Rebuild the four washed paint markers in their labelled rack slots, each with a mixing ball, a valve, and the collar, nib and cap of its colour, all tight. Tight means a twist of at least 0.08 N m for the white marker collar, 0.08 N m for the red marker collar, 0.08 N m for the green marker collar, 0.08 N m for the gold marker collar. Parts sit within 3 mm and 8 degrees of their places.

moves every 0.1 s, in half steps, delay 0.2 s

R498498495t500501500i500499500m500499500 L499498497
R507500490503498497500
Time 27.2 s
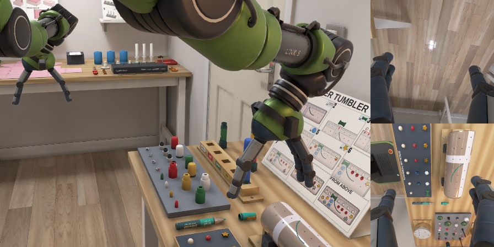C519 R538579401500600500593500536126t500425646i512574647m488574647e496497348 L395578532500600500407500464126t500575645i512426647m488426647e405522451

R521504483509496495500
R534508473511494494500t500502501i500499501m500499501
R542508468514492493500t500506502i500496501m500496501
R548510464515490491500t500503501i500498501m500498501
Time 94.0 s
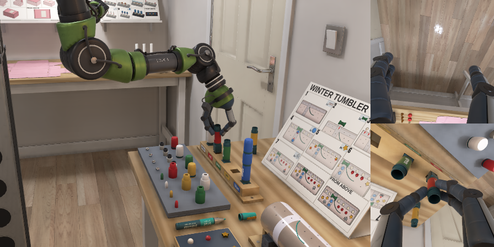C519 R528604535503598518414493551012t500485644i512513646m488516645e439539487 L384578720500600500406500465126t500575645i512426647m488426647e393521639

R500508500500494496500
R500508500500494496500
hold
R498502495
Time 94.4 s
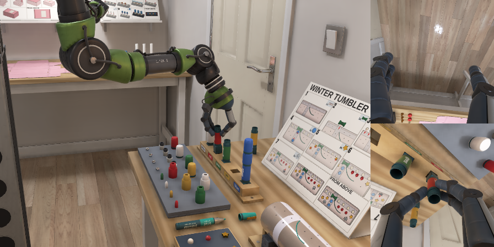C519 R528604535504598518413495549012t500485644i512513646m488516645e439540487 L384578720500600500406500465126t500575645i512426647m488426647e393521639

hold
R497502492
hold
hold
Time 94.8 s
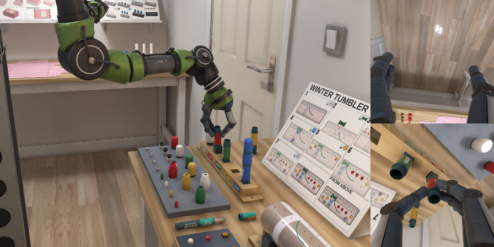C519 R528605535505598518412496548012t500485644i512513646m488516645e438540486 L384578720500600500406500465126t500575645i512426647m488426647e393521639

hold
R497498497
hold
R497498497
R497498497
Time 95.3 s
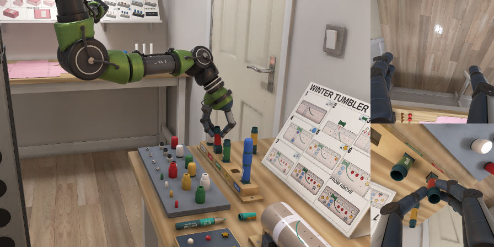C519 R528605535505598518412496548012t500485644i512513646m488516645e438540486 L384578720500600500406500465126t500575645i512426647m488426647e393521639

hold
R497498497
hold
hold
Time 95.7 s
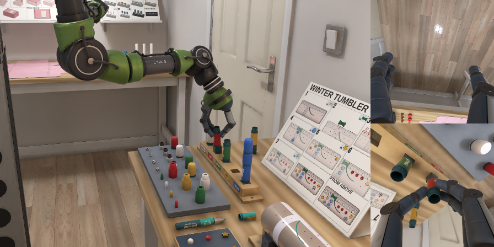C519 R528605534505598518412496548012t500485644i512513646m488516645e437540486 L384578720500600500406500465126t500575645i512426647m488426647e393521639

R500498496
R502500494
R503500497498500504500
R504500502496500505500
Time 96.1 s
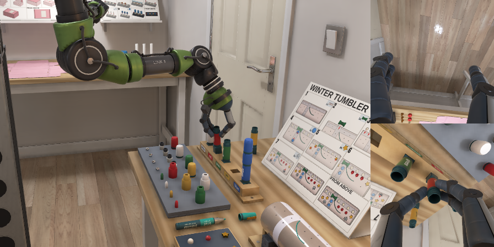C519 R528605534505598518412496548012t500485644i512513646m488516645e437540485 L384578720500600500406500465126t500575645i512426647m488426647e393521639

R503500503491500505500
R503500503489500504500
R504500506489500506500
R505502509487500505500
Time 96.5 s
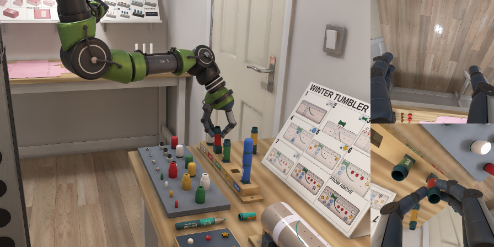C519 R528605535503599515413495548012t500485644i512513646m488516645e439539487 L384578720500600500406500465126t500575645i512426647m488426647e393521639

R504504511487500505500
R505504509489500506500
R503502508491500505500
R504504506491500505500
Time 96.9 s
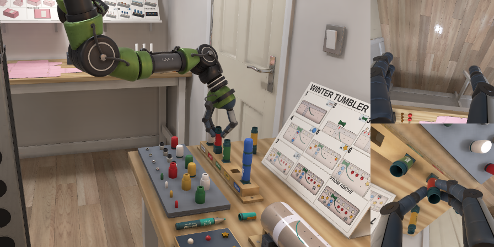C519 R529606536499600507413496549012t500485644i512513646m488516645e444538490 L384578720500600500406500465126t500575645i512426647m488426647e393521639

hold
hold
hold
hold
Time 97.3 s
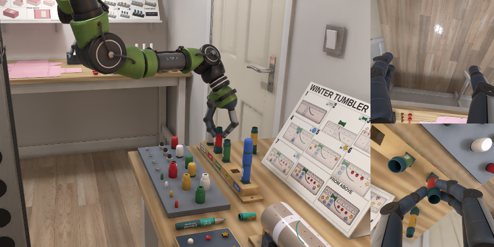C519 R530607537497600502413496549012t500485644i512513646m488516645e447537494 L384578720500600500406500465126t500575645i512426647m488426647e393521639

R499502497
R499506497
R499510497
R499512497
R499512497
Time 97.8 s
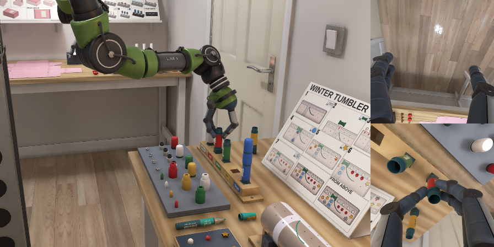C519 R530607537497600502413496549012t500485644i512513646m488516645e447537494 L384578719500600500406500465126t500575645i512426647m488426647e393521639

R497512497
R499512497
R498510499
hold
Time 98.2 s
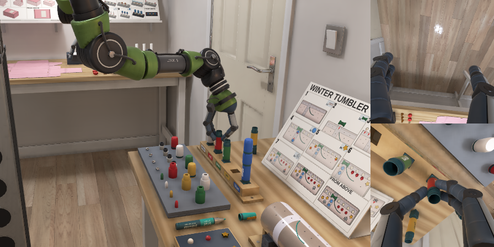C519 R530610537497600502413496549012t500485644i512513646m488516645e448537494 L384578720500600500406500465126t500575645i512426647m488426647e393521639

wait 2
Rt500509497i500492497m500492497
Rt500503499i500497499m500497499
Rt500499500i500501500m500501500
Rt500498500i500502500m500502500
Rt500497500i500503500m500503500
Rt500496500i500504500m500504500
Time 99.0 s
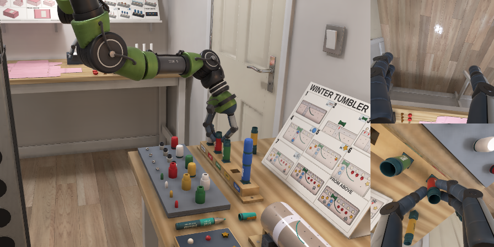C519 R530611537497600502413496549015t500483644i512514646m488517646e448537494 L384578720500600500406500465126t500575645i512426647m488426647e393521639

Rt500487500i500515500m500513500
Rt500488501m500511501
Ri500511501
hold
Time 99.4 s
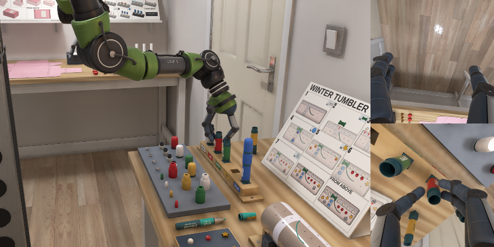C519 R530611537497600502413496549030t500476645i512522646m488524646e448537494 L384578720500600500406500465126t500575645i512426647m488426647e393521639

hold
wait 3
R499488497
R499474497
R499458497
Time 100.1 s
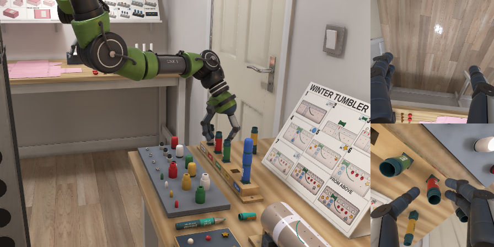C519 R530611537497600502413496549043t500469645i512530647m488529646e448537494 L384578720500600500406500465126t500575645i512426647m488426647e393521639

R499448497
R504440502500504500500
R512436507500508500500
R532442518498512499500
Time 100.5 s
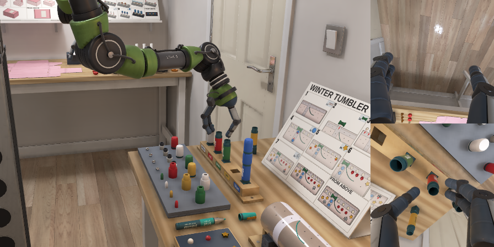C519 R530604537497600502413496549043t500469645i512530647m488529646e447537493 L384578720500600500406500465126t500575645i512426647m488426647e393521639

R551452528498516499500
R564462538499518497500
R570470541499520497500
R570474541499518497500
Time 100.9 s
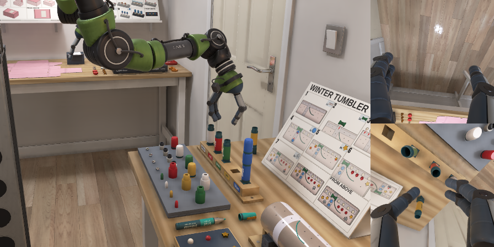C519 R536594541497600502417497555043t500469645i512530647m488529646e452536497 L384578719500600500406500465126t500575645i512426647m488426647e393521639

R570474539498518499500
R569474538499518497500
R565476536499518497500
R558478531499516497500
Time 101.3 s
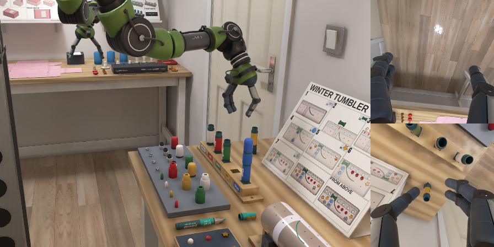C519 R548590549499600501424498565043t500469645i512530647m488529646e464529506 L384578720500600500406500465126t500575645i512426647m488426647e393521639

R551480528499514497500
R543484523499512497500
R533488519
R519492510500504500500
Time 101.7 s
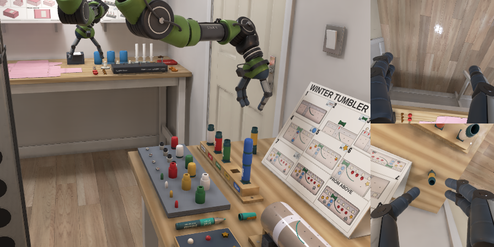C519 R559587555500600500430500572043t500469645i512530647m488529646e476518515 L384578720500600500406500465126t500575645i512426647m488426647e393521639

R507494503500502500500
hold
hold
hold
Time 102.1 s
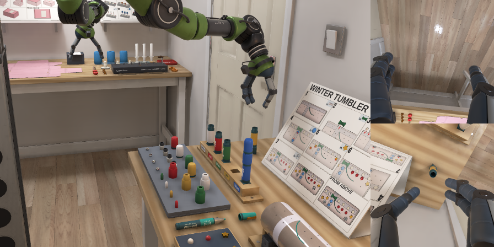C519 R562586557500600500432500574043t500469645i512530647m488529646e482512519 L384578720500600500406500465126t500575645i512426647m488426647e393521639

hold
R499504497 L499502497
R499516497e503510503 L499514497e501514503
R499532497e503530503 L499532497e501532503
R497550497e503546503 L499548497e501546503
R499560497e505546504 L499560497e500550504
